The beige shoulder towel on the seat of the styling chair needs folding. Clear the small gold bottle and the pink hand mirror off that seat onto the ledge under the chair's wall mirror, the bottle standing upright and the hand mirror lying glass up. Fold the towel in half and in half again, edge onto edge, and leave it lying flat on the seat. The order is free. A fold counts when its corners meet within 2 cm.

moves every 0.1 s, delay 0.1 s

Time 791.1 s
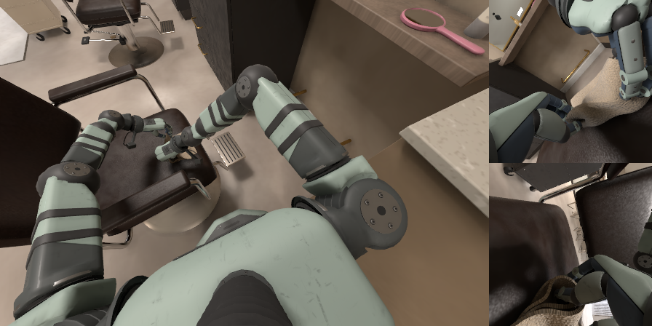C564 R420649330462588528416480450003t515525606i522540605m504542606r489540603e508562328 L416650359509599506415511449003t514466603i519450606m503451605r490456602e411581281

Lr500501500
hold
hold
hold
R502499500497499505500
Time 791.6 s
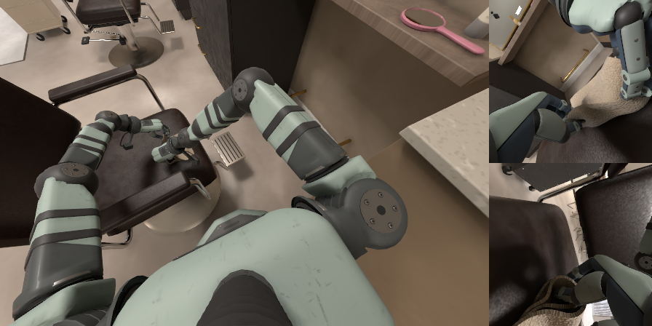C564 R419649330462588528416479450003t515525606i522540605m504542606r489540603e507562327 L415650358509599506415511449003t514466603i519450606m503451605r490457602e411581281

R503499501494499510500
R504499502492500513500
R503498501492500513500
R503498501492500513500 L501499498
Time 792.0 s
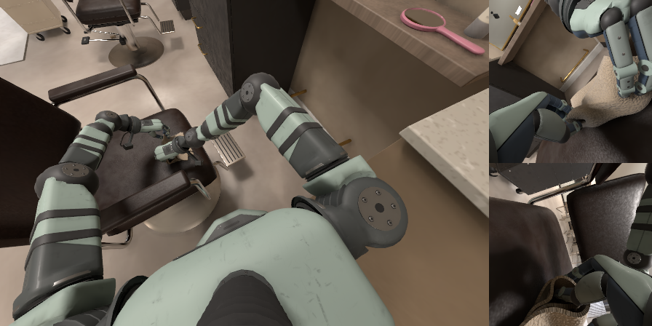C564 R419648330448583519421461452003t515526606i522540605m504542606r489540603e513570331 L415650358509599506415511449003t514466603i519450606m503451605r490457602e411581281

R504498502492500513500
R505498502492499513500
R505498502492499512500
R504498502492500512500
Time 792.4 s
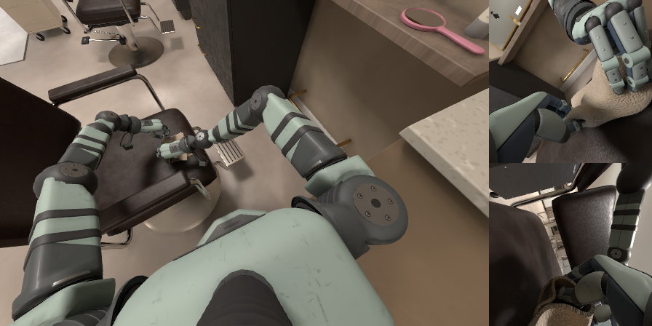C564 R421647331433574509430442458003t514526606i522540605m504542606r489541603e518580333 L415650358509599506415511449003t514466603i519450606m503451605r490457602e411581281

R504498502493500512500
R503499501496499508500
hold
hold
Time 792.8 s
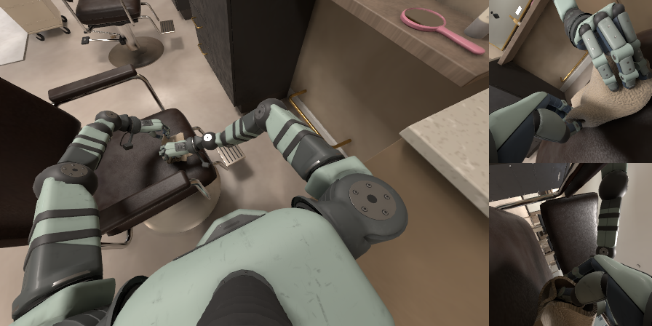C564 R421647331426567504437432462003t514526606i522540605m504542607r489541603e521587332 L415650358509599506415511449003t514466603i519450606m503451605r490457602e411581280

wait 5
R500499499t500525491i495492496m500493496r501498499
Rt499516495i495497499m499499498r500503499
Rt499507497i496506500m499505498r500508500
Rt499503498i499510501m499507499r500510500
Ri499510500m500506499r501507500
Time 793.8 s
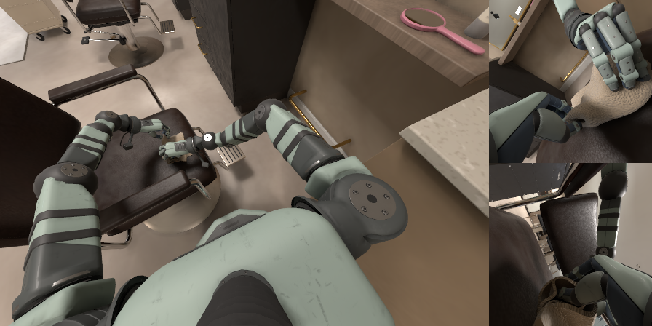C564 R421647331425567504437432462006t513528605i518547606m503547605r489547603e521587332 L415650358509599506415511449003t514466603i519450606m503451605r490457602e411581281

Ri499505499m500505500r501503499
Rt500501499i499501499m500502500
Ri500498499m500500501
R501499499t500497500i500501500m500502500r500503500
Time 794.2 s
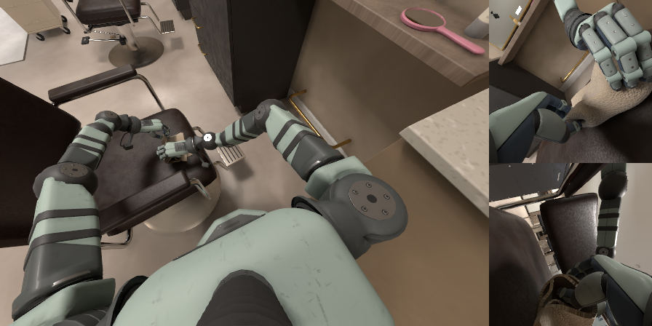C564 R421647331425567504437432461009t513529604i518551605m503551606r490550602e521587332 L415650358509599506415511449003t514466603i519450606m503451605r490457602e411581281

R502499498
R502499497t500497501
R503499495
R504499494
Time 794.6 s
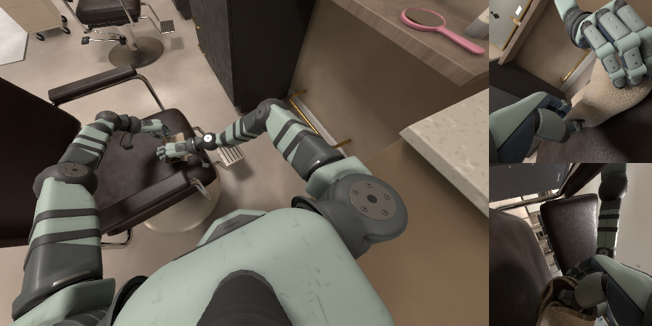C564 R422647330425566504437432462015t512526605i517553605m503553605r490553602e521587332 L415650358509599506415511449003t514466603i519450606m503451605r490457602e411581281

R505499493
R505499493t500501500
R505499493
R503499495
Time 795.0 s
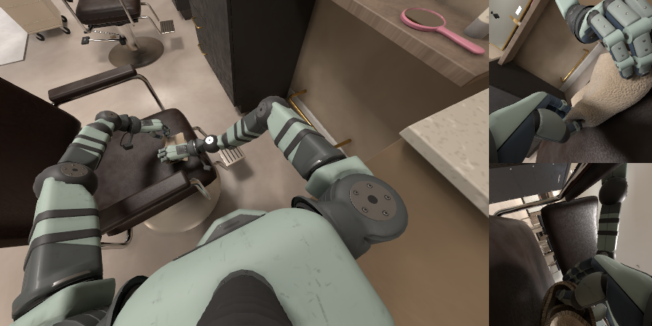C564 R424646327425567504437432462014t512526605i517553605m503553605r490553602e522585333 L415650358509599506415511449003t514466603i519450606m503451605r490457602e411581281

hold
hold
R499499498504499497500t500499500i500501500m500501500r500501500
R498498497508497494500
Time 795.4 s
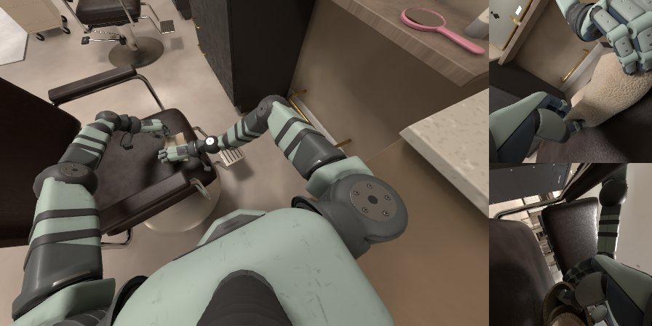C564 R424647327427568505436434460015t512526605i518553605m503553605r490553602e521584333 L415650358509599506415511449003t514466603i519450606m503451605r490457602e411581280

R498498497510496492500t500495500i500505500m500504500r500505500e494481501
R498499497510497492500t500499499i500501500m500501500r500501500
R498499497510497492500t500496499i500504500m500504500r500504500
R498500496510496492500t500499500i500501500m500501500r500501500
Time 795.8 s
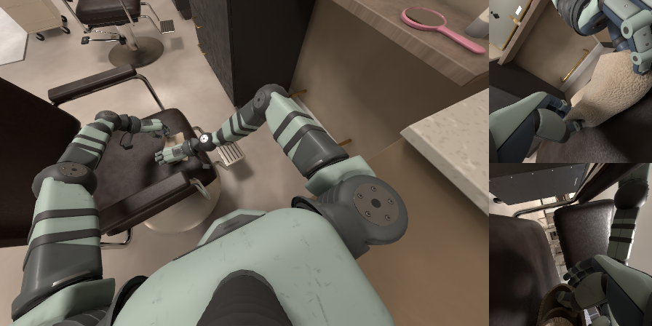C564 R423646326434574512432449448020t512523604i518556605m503556605r490556602e518575333 L415650358509599506415511449003t514466603i519450606m503451605r490457602e411581280

R498500496510496492500t500496500i500504500m500504500r500504500
R497500496510497492500t501498500i500502500m500502500r500502500
R496501496511498494500t501495500i500505500m500505500r500505500
R495502496513499496500t500499500i500501500m500501500r500501500
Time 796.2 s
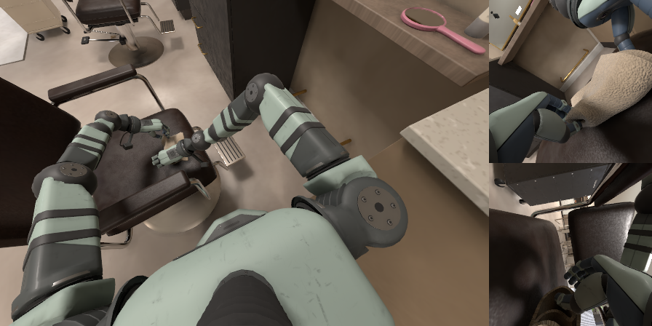C564 R422647325442578521430465438028t513519604i518560605m503560605r490560602e513567331 L415650358509599506415511449003t514466603i519450606m503451605r490457602e411581281

R495503496513499497500t500496500i500504500m500504500r500504500
R495503495513499497500t500498500i500501500m500501500r500501500
R495503495513499496500t500495500i500505500m500505500r500505500
R495504495514499496500t500499500i500501500m500501500r500501500
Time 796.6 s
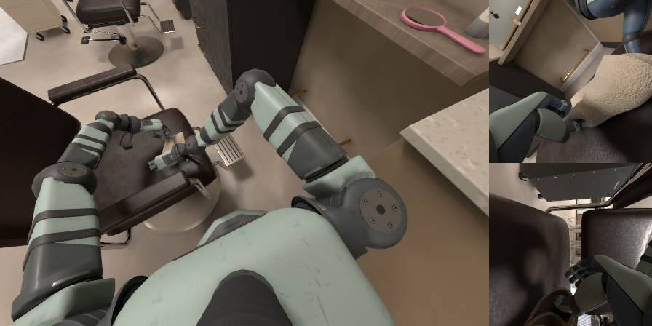C564 R419649323445576536430482431035t512515604i518563605m503563605r490563602e507563327 L415650358509599506415511449003t514466603i519450606m503451605r490457602e411581281

R495504496514499497500t500496500i500504500m500504500r500504500
R496505497512500497500t500494500i500506500m500506500r500506500
R496503501507500498500t500491500i500510500m500510500r500510500
R496500504t500491500i500509500m500509500r500509500
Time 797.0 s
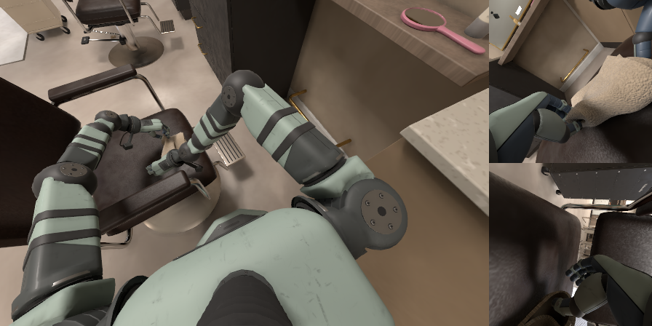C564 R417651323448571548430496429048t512509604i518570605m503570605r490570602e501561322 L415650358509599506415511449003t514466603i519450606m503451605r490457602e411581281

R496500507
R496500507
R501500506
R506499505
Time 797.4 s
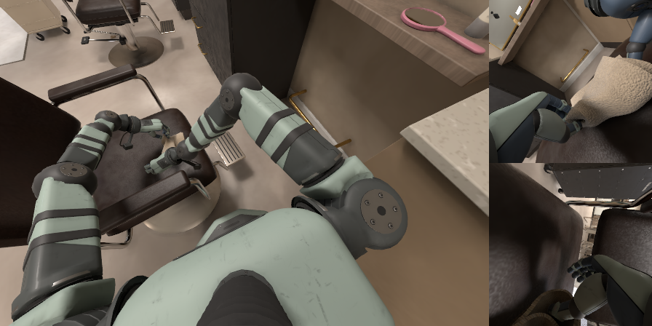C564 R416651326448571548430497429059t512503604i518575605m503575605r489576602e501562322 L415650358509599506415511449002t514466603i519450606m503451605r490457602e411581281

R509499504
R509499505
R509499505
R509499505t501499500
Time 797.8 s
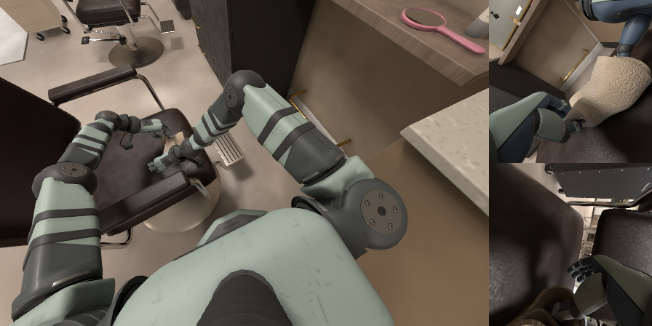C564 R420651328448571548430496429059t512503604i518575605m503575605r489576602e503561324 L415650358509599506415511449002t514466603i519450606m503451605r490457602e411581281

R509499505
R508499504
R505499502
hold
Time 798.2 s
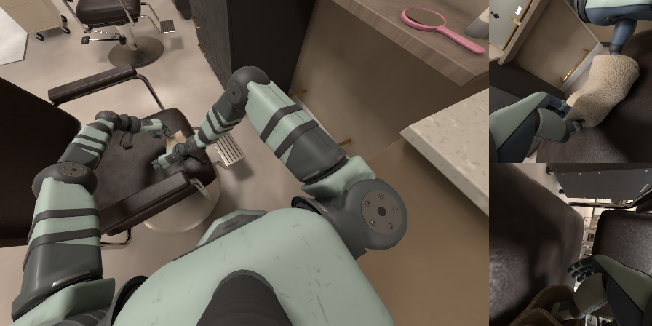C564 R422651330448571548430496429060t513503604i518575605m503575605r489576602e505560325 L415650358509599506415511449002t514466603i519450606m503451605r490457602e411581281

hold
hold
L499499498t501485494i498513495r500499500
Rt499500500 L498498497t500493498i499508497m501503499r500496500
L497498496t499505501i499499499m501497500r500492500
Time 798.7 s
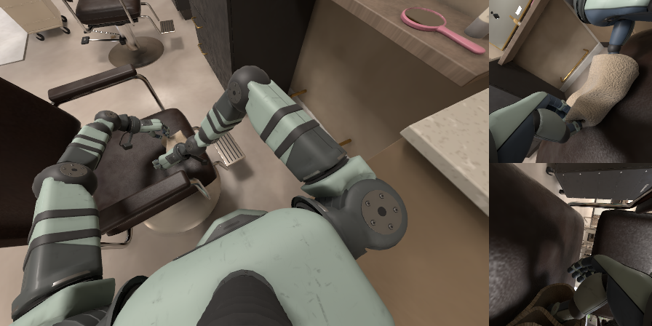C564 R422651330448571548430496429060t513503604i518575605m503575605r489576602e505560325 L414650358509599506415511449003t514466603i518450606m503451605r490456602e410581280

L497498496t499505501i500500499m500499500
L497498496t499509501i500497500m500495500r500492500
L497498496t499506501i500499500m500498500r500497500
L497497496t500506500i500496500m500496500r500495500
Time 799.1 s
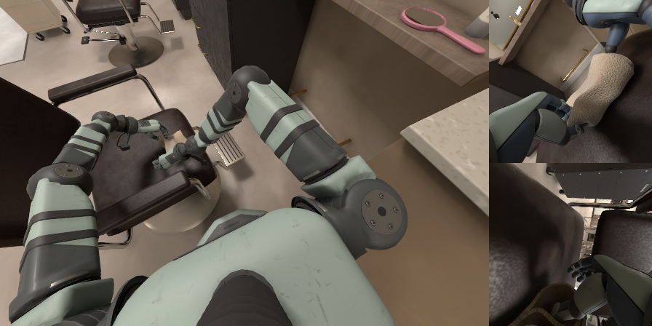C564 R422651330448571548430496429060t512503604i518575605m503575605r489576602e505560325 L412649357509599506415511449014t512474605i518447605m503448605r490447602e409580280

L497497496t500501500i500499500m500499500r500499500
L498498496t500503500i500496500m500496500r500496500
L498498496t500501500i500499500m500498500r500498500
L497498497t500504500i500496500m500495500r500495500
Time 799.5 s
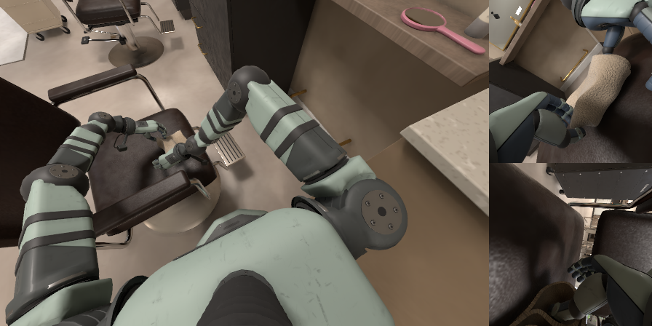C564 R422651330448571548430496429060t512503604i518575605m503575605r489576602e505560325 L411649356509599506415511449020t512477605i518444605m503444605r490444602e408579279

L497498496t500507500i500493500m500493500r500493500
L496498494t500510500i500490500m500490500r500491500
L495497493t500511500i500489500m500489500r500489500
L495497492t500512500i500489500m500489500r500489500
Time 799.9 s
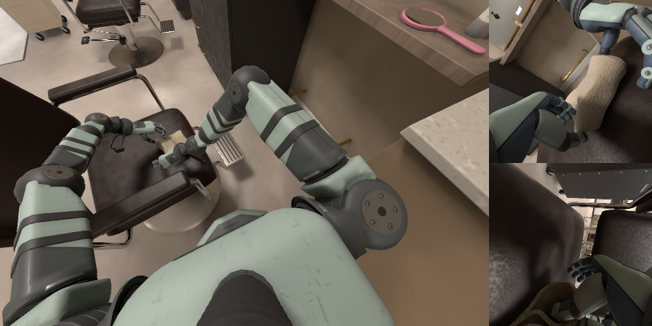C564 R422651330448571548430496429060t512503604i518575605m503575605r489576602e505560325 L408648354509599506415511449039t512486605i518434605m503434605r489434602e406578278

L495497492i500492500m500492500r500492500
L494498493r500495500
L494499493
L494499493
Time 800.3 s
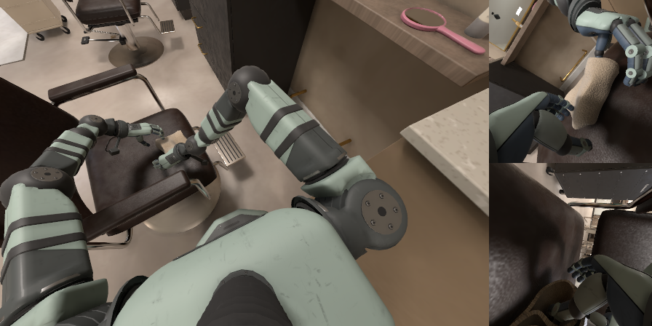C564 R422651330448571548430496429060t512503604i518575605m503575605r489576602e505560325 L406648351509599506415511449055t512494605i518427605m503427605r489426602e404576276

L494499493
L497499495
hold
hold
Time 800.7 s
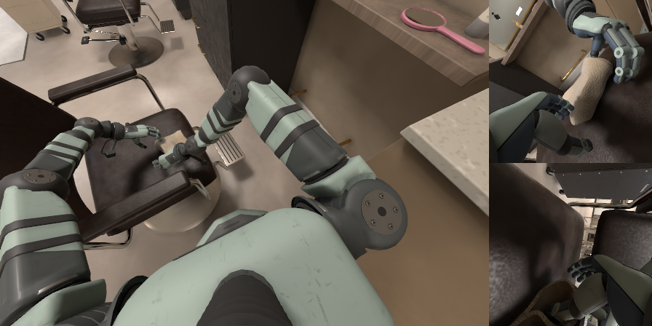C564 R422651330448571548430496429060t512503604i518575605m503575605r489576602e505560325 L404648350509599506415511449055t512494605i518427605m503427605r489426602e402576275

hold
hold
hold
L502498499
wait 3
R500501501501505499500 L504493501499500501500t500503500i500498500m500498500r500498500
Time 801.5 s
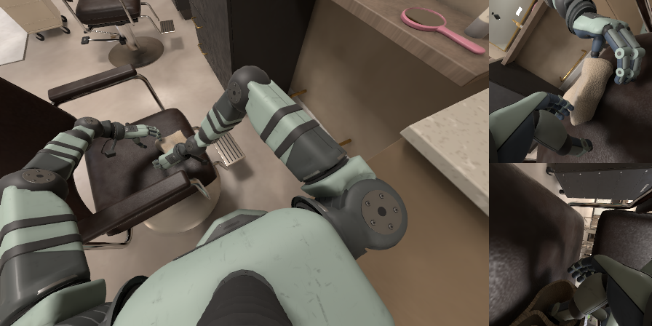C564 R422651330448571548430496429060t512503604i518575605m503575605r489576602e505560325 L404648350509599506415511449055t512494605i518427605m503427605r489426602e402575275

R500502502501511498500e498499498 L508488503498500502500
R499502501501513498500 L514488505498500503500
R499502502501512498500 L518492507498500504500
R499501501500507499500 L520496510498500503500
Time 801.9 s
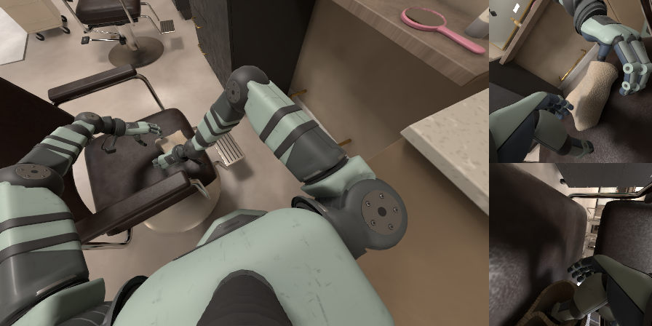C564 R422652331458572556420499440060t512503604i518575605m503575605r489576602e503560324 L408644351506600504415507448060t512497605i518425605m503425605r489424602e405569277

Rt501500500 L521500512499500503500
R501499500500501500500 L521503512499500503500
L520504510499500502500
L514507507499500501500
